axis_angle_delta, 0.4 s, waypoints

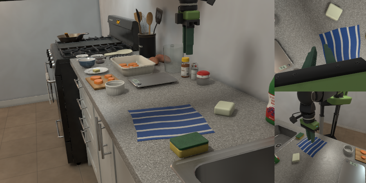R 724 -563 221, 0 0 -100, -83 -56 0, 24. Camera -285 -849 435, 84 42 -33, 43 -90 -5

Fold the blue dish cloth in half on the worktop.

position: 0.0 0.0 -10.8
